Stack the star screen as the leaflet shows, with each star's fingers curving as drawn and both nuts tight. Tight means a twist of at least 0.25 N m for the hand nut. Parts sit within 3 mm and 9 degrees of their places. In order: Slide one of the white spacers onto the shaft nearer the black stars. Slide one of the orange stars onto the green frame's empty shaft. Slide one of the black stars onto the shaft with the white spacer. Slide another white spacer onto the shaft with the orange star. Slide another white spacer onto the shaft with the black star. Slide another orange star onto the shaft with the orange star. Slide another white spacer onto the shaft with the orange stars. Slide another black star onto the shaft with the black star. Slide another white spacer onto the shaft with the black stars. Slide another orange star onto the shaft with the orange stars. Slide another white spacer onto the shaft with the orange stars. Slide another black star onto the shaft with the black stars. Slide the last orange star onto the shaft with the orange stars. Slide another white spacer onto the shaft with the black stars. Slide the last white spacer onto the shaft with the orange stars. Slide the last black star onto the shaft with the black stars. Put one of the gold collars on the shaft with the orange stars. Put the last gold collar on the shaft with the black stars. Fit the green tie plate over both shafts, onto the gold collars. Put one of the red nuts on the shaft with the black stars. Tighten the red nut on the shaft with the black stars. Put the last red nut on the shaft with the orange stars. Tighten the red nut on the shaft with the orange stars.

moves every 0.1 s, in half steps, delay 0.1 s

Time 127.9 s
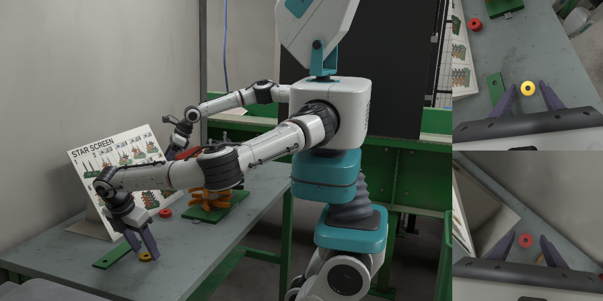C516 R434642675451587492484500599068e539563689 L447653529524591534581500442063e498573478

hold
hold
L500500500500500500460
L500500500500500500460
L500500500500500500460
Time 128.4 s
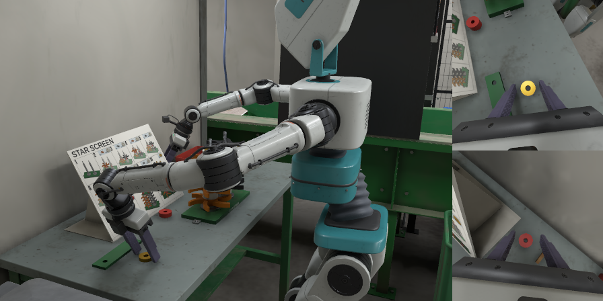C516 R434642675451587492484500599068e539563689 L447654529524591534581500442063e498573478

L500500500500500500460
L500500500500500500490
L500500500498500499490
L503484503498500499490
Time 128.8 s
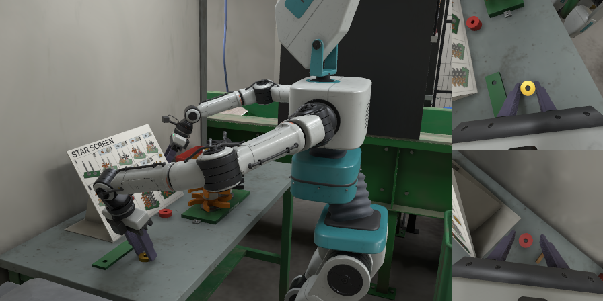C516 R434642675451587492484500599068e539563689 L447654529524591534581500442039e498573478

L505456508
L510426521502498501500
L517410536503496499500
L523406549501494498500
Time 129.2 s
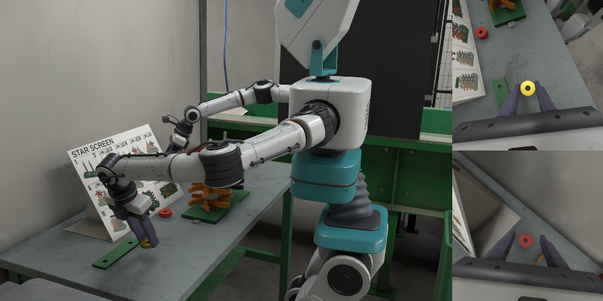C516 R434642675451587492484500599068e539563689 L449642532523591534582500443039e499570476

L528410557501494498500
L532414565501494498500e495474502
L534418570501496498500e491472507
L535422572500496500500
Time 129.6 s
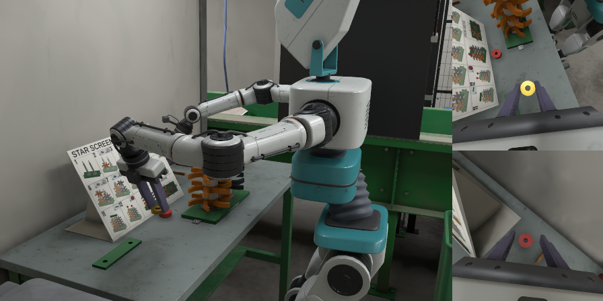C516 R434642675451587492484500599068e539563689 L455622545522591535585500447039e500565475

L537426575501494498500
L536428577503494499500
L537432579503496499500
L541436581501494498500
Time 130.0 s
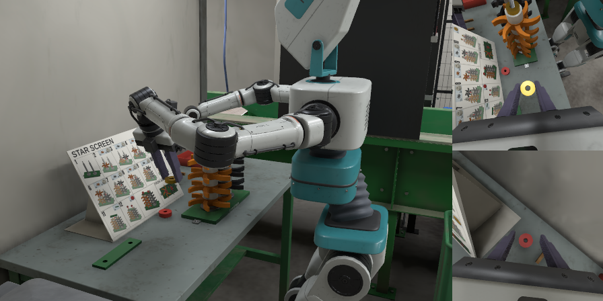C516 R434642675451587492484500599068e539563689 L463606562521591536587500450039e496560479

L542438583500494500500
L541442585500496500500e472470547
L543446588503494499500e471468556
L544452590503494499500e475468557
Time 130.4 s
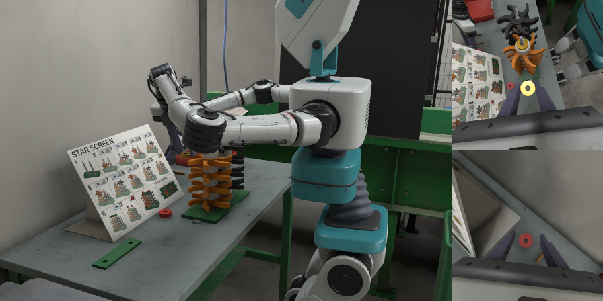C516 R434642675451587492484500599068e539563689 L473593581519591537589500454039e490555489

L544456590502494501500
L545462593500494500500
L546468596500494500500
L545476597
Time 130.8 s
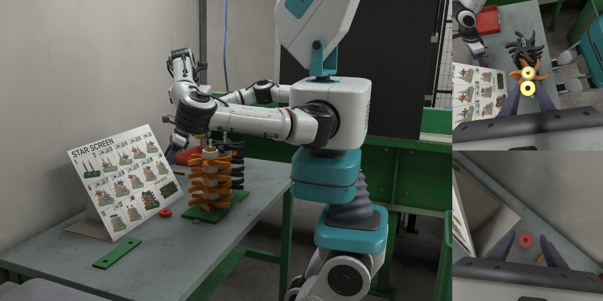C516 R434642675451587492484500599068e539563689 L483584601518591537591500458039e484548504

L547482598503496499500e491472582
L547494598503494499500e497474580
L547506598502492501500
L544516589502494501500
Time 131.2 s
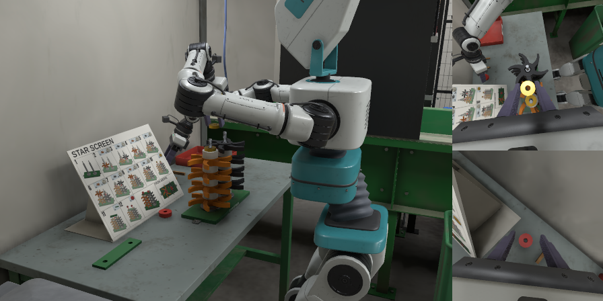C516 R434642675451587492484500599068e539563689 L493581623516591538592499462039e482541523

L535524572502496501500
L523520549
L510508521502498501500
L501502503
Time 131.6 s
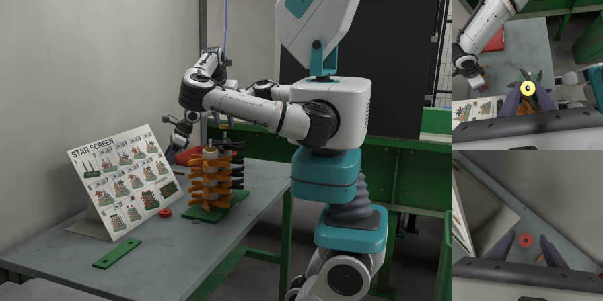C516 R434642675451587492484500599068e539563689 L500585637515591539593500464039e482541538

hold
hold
L500508500
L501516498
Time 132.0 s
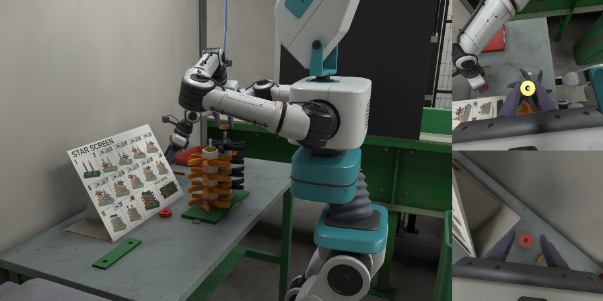C516 R434642675451587492484500599068e539563689 L500585637515591540594500465039e482541538

L501516498
L498514499
L500516500e499504497
L500518500e499504497
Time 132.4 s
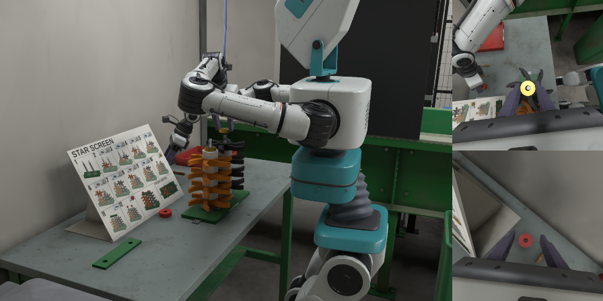C516 R434642675451587492484500599068e539563689 L500589637515591540594500465039e482543537

L500532500e497512497
L500544500e495520496
L500536500e496518499
L500520500e498510499
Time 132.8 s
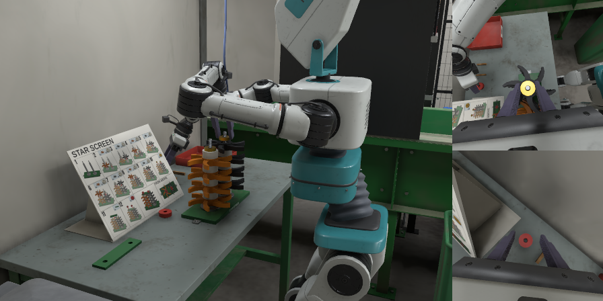C516 R434642675451587492484500599068e539563689 L500597637515591539594500465039e481546537

L499508497e499500496
Le500500500
hold
hold
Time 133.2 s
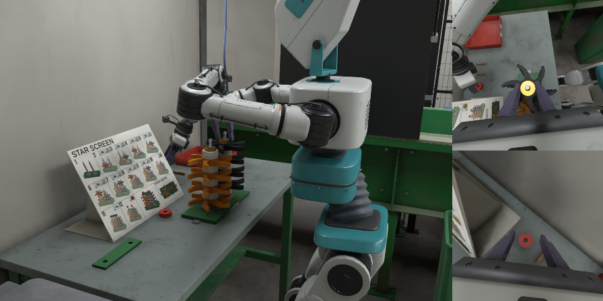C516 R434642675451587492484500599068e539563689 L500598637515591540594500465039e481547536

L500502500500500500527
hold
hold
hold
hold
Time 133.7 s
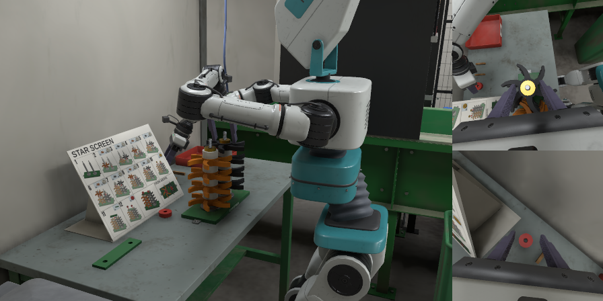C516 R434642675451587492484500599068e539563689 L500598637515591540594500465066e481547536

hold
L498486495
L495466485
L483454464498500499500
L470458436
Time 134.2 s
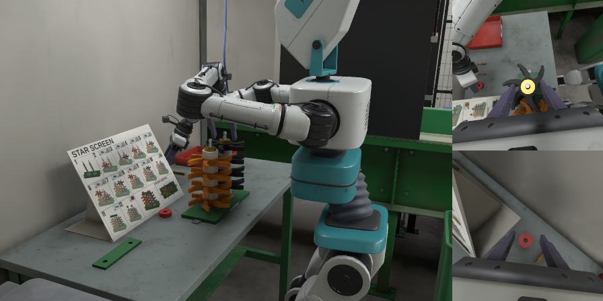C516 R434642675451587492484500599068e539563689 L500595636515591540594500465066e481546535

L458468417498502499500e500492423
L452476410
L447486411497502501500
L446494414
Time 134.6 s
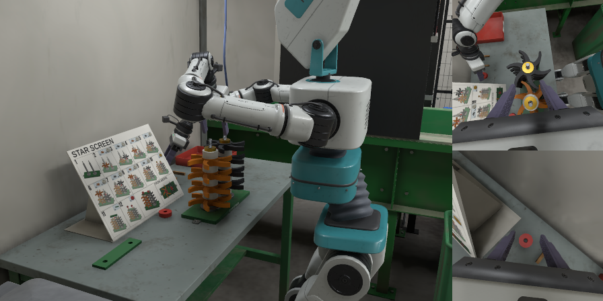C516 R434642675451587492484500599068e539563689 L491587619515591539593500464066e481544520

L443500416
L442508415496500501500e515512435
L439514416e517510442
L438518418497502501500e517514447
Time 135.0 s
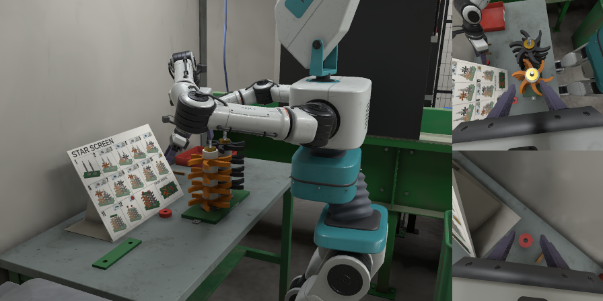C516 R434642675451587492484500599068e539563689 L479587600515591538593500464066e484548504

L440526421497502501500e518516451
L439530422
L440536425497500501500
L440540425
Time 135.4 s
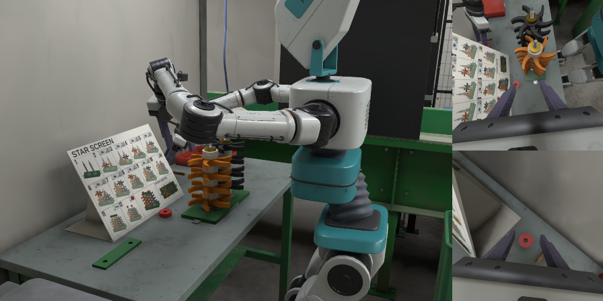C516 R434642675451587492484500599068e539563689 L465592582515592536593500463066e488552493

L439544427496502501500
L441546429
L444552433497500501500
L444558433497500503500e510514484
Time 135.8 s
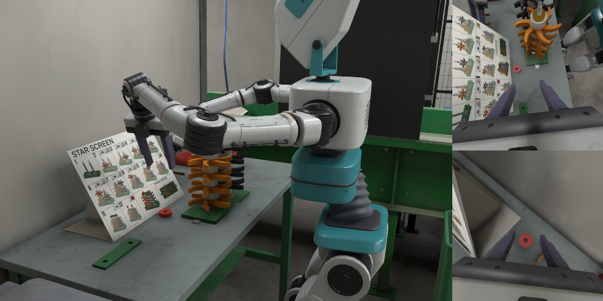C516 R434642675451587492484500599068e539563689 L452602565515593535592499462066e490557487

L445562435e505512491
L448564438
L451570442497500501500
L454574445
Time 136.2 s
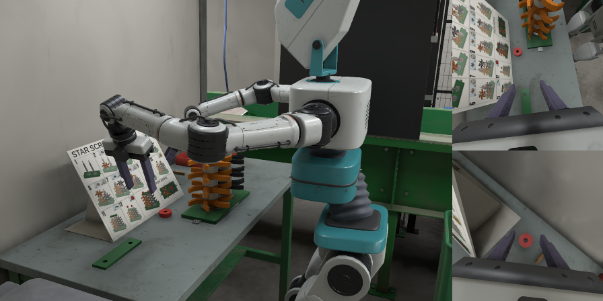C516 R434642675451587492484500599068e539563689 L440615551515593534592499461066e491560486

L456578450497500503500
L461582454497502503500
L468580461
L475570470
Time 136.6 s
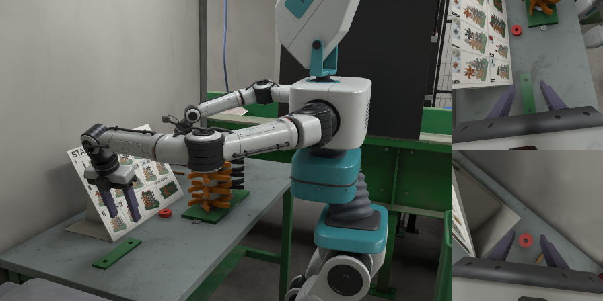C516 R434642675451587492484500599068e539563689 L430633539515594532592499460066e490567489

L483548481
L494520494
L499504497497500501500
hold
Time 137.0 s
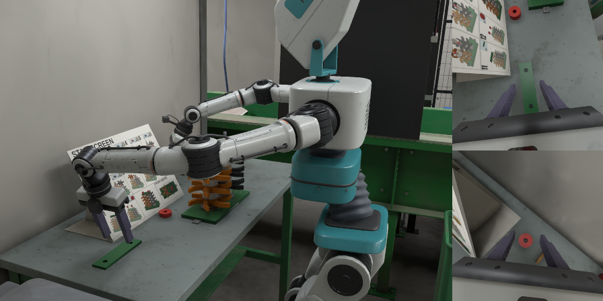C516 R434642675451587492484500599068e539563689 L427644535514594532592500460066e488571492

hold
L500522500e502498501
L500542500e500510506
L499542502
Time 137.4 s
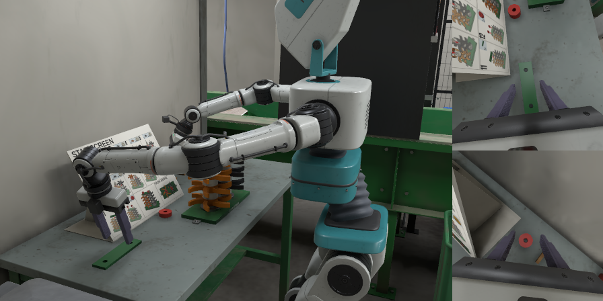C516 R434642675451587492484500599068e539563689 L427646535514594531592499460066e488571492

L500534500
L500522500499500502500
L498514499
L498506499
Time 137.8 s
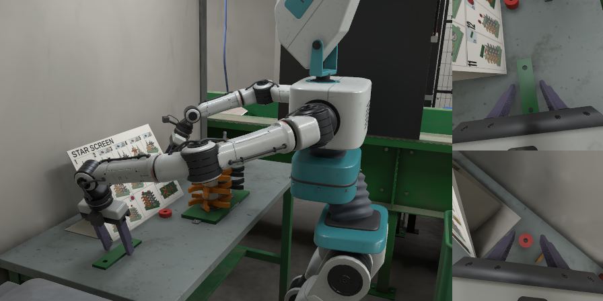C516 R434642675451587492484500599068e539563689 L427653535514594531592500460066e488574494

L500502500
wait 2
L500500500500500500460
L500500500500500500460
L500500500500500500460
hold
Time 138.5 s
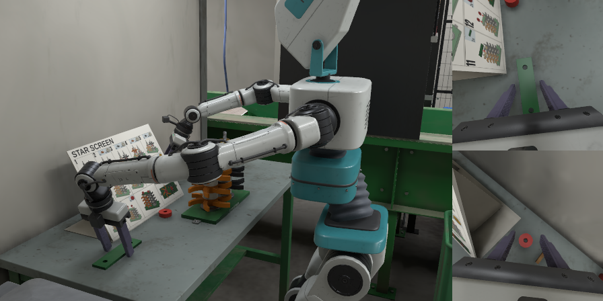C516 R434642675451587492484500599068e539563689 L426654535514594531592500460066e488575494

hold
L500500500500500500460
L500496500500500500490
L500472506500500500490
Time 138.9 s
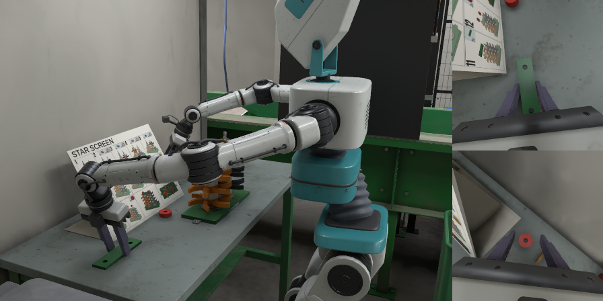C516 R434642675451587492484500599068e539563689 L426654535514594531592500460043e488575494

L499442515500500500490
L504416531
L512406543
L519406554e500462494
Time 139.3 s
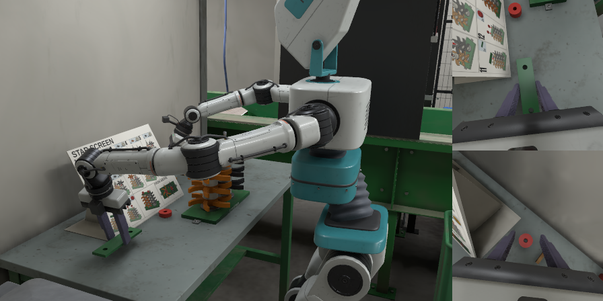C516 R434642675451587492484500599068e539563689 L427644538513594531592500460043e488571492

L525412560e496462501
L531418562e497470503
L534424565e495474507
L537428569e496474511
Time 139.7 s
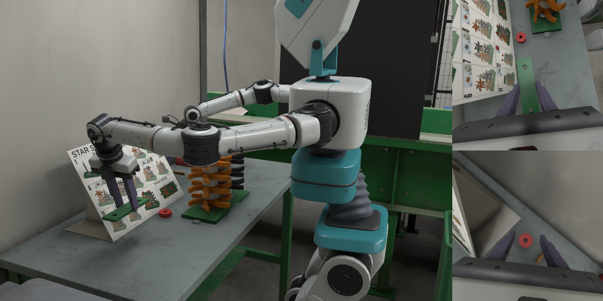C516 R434642675451587492484500599068e539563689 L432624551513594530592500460043e488563492

L540430570503502499500e492474516
L542432571e491474520
L544434571e489474526
L548440573e490478526
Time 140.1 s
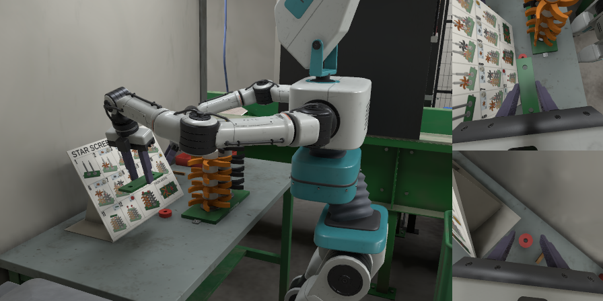C516 R434642675451587492484500599068e539563689 L441609566514594531591500460043e486557495

L550444573e492474529
L554446575
L556448576
L558452574
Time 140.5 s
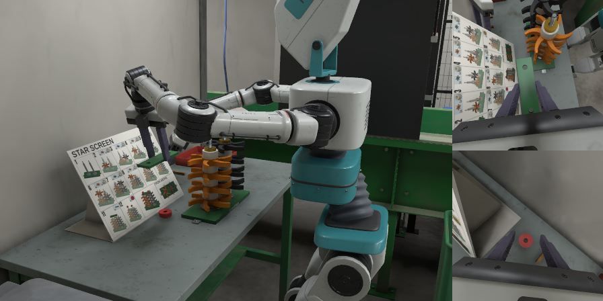C516 R434642675451587492484500599068e539563689 L452597583514594531591500460043e484552502

L560456575
L564464575500502500500e494472547
L567468573
L572474571
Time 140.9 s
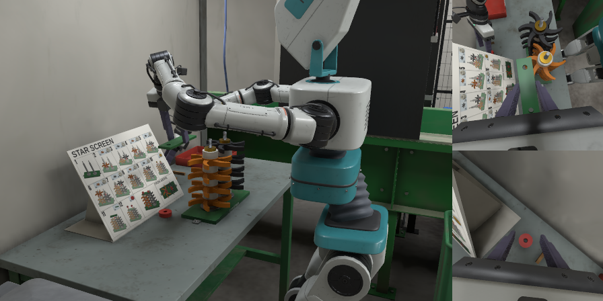C516 R434642675451587492484500599068e539563689 L465588600514594530591500459043e482546512

L575480570
L580488567
L581494564e502482548
L571502551e503486539
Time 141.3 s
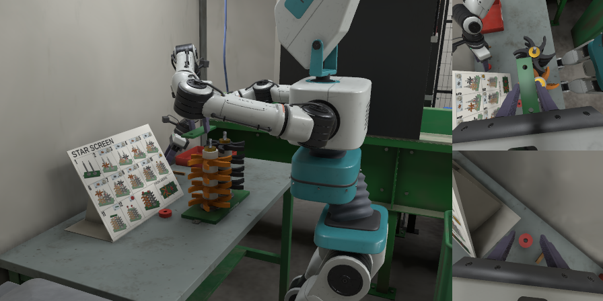C516 R434642675451587492484500599068e539563689 L482584615514594530591500459043e481542523

L557506536e502494530
L532504518e501498515
L509500505e501498504
Le500500500
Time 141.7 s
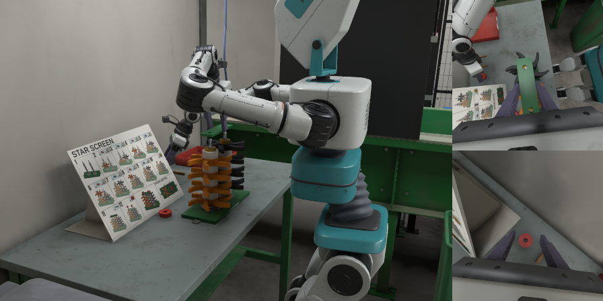C516 R434642675451587492484500599068e539563689 L494585624514594530591500459043e482540530

hold
R500504500
R501522498 L500506500
R501542496 L501514498
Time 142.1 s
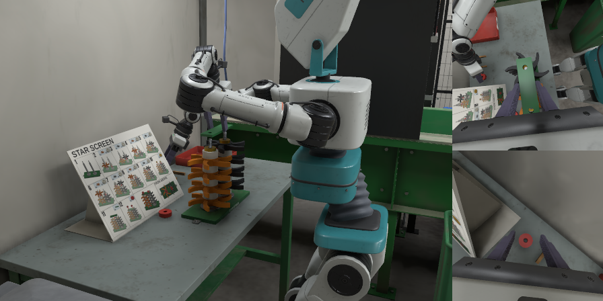C516 R434643675451587492484500599068e539563689 L494585624514594531591500459043e482540530

R503544499 L499516497501502498500
R500532500 L498512499
R500522500 L500510500
R500514500e496502494 L502514501
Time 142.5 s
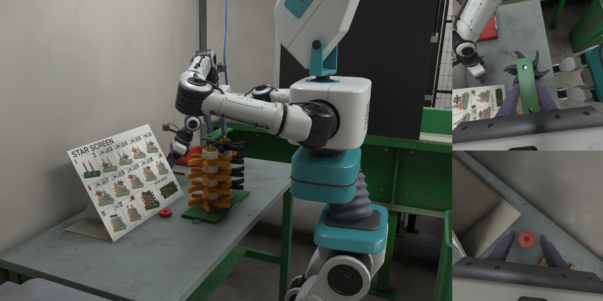C516 R434651675451587492484500599068e538568687 L494589624515594531591499458043e481543530

R501508503 L500526500502500501500
L500538500
R500502500 L498528499
L498514499500500500500
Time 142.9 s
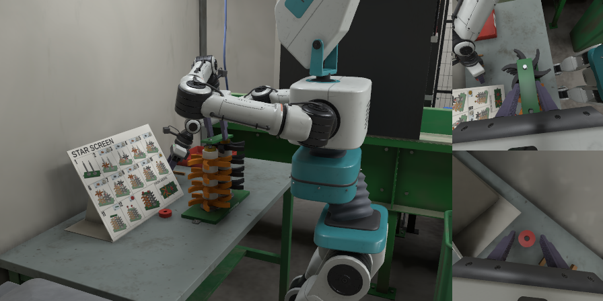C516 R434653675451587492484500599068e538569687 L494594624514594531591500458044e481545529

hold
hold
L498502499
hold
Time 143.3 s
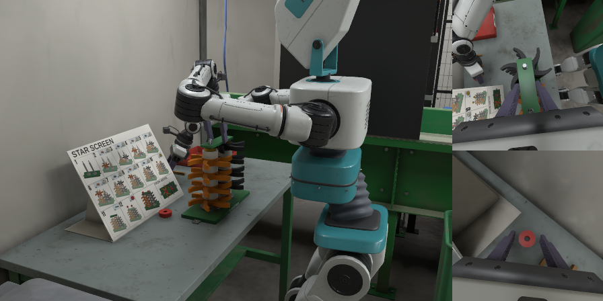C516 R434653675451587492484500599068e537569687 L494596624515594532591500458043e480547529

R500500500500500500460 L500504500497500501522
R500500500500500500460
R500500500500500500460
hold
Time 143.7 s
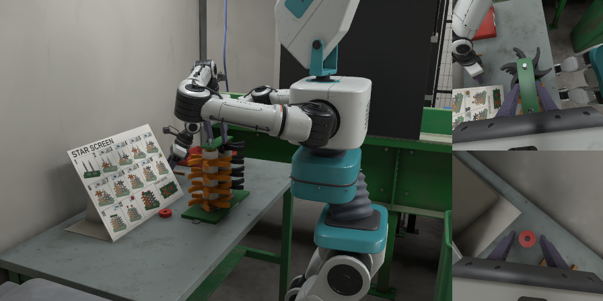C516 R434653675451587492484500599064e537569687 L494596624515594532591500458043e480547529

R499500502500500500460
R499500502500500500490
R503496499500500500490 L498496499
R511474493500496500490 L498470499499496502500e506474502
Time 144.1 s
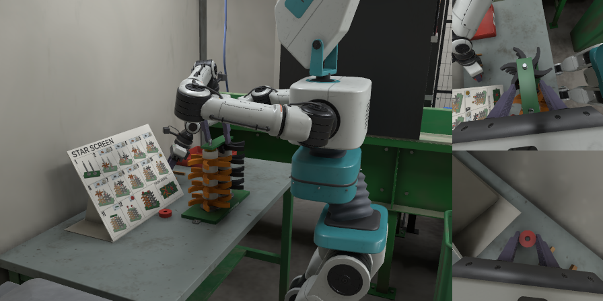C516 R434653675451587492484500599043e537569687 L494596624514594531591500458065e480546529

R518446492500492500500 L496442501497490501500
R529422485500484500500 L483422500495478502500
R537412480498474499500 L465416496493470502500
R543408475499470497500e538450535 L443430488491466501500
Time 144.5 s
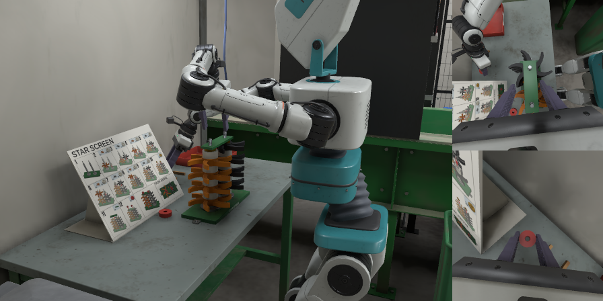C516 R439640672451586488475499597043e542562692 L491583624509595530595500470065e482539530

R546410472498468499500e537456533 L422456480491464501500
R550414469500468500500e538460529 L414492473491464501500
R552416468498470499500 L414524469490464503500
R557418466499470497500 L419548466491464501500
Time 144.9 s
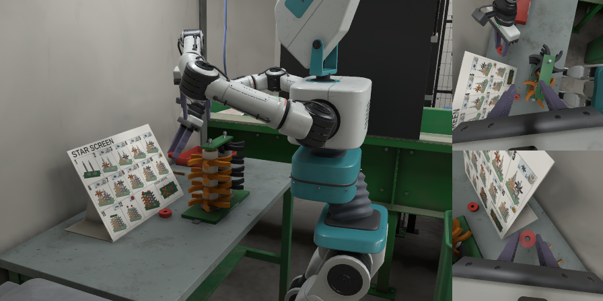C516 R450621666455586477453499588043e550552700 L474576619502597525600499497065e484532531

R561420462499468497500 L427562467491464501500e493514489
R564426459501468498500 L438574467489464500500
R566430458500468500500 L448578468492464499500
R570434455498468499500e532474512 L455584471492464497500
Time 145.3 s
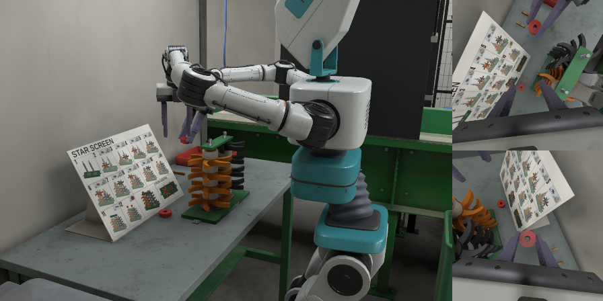C516 R463603658462587468434499575043e559545705 L459591611496598517597500524065e483536529

R573436452499468497500 L462588471491464497500
R576442449499468497500 L468592471491464497500
R579450448498468499500 L474594471492466497500e492532497
R582460445498468499500 L482594474492466497500e494532498
